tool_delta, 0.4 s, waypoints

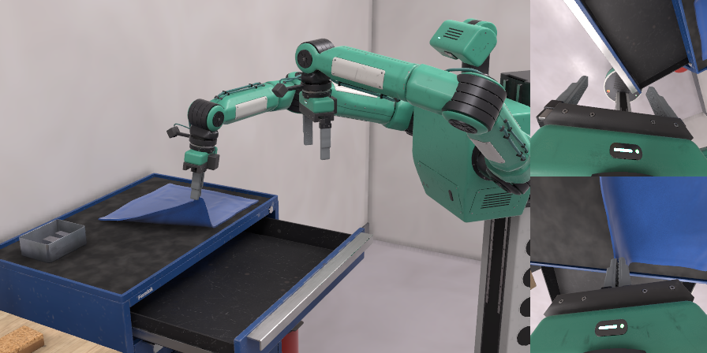R -194 639 1709, -18 98 -4, 29 9 95, 3. L 105 477 1568, 0 100 0, -25 0 97, 110. Camera 1702, -1 33 94, 100 3 0

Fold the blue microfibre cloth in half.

R496529478497497534502 L500500500500500500500
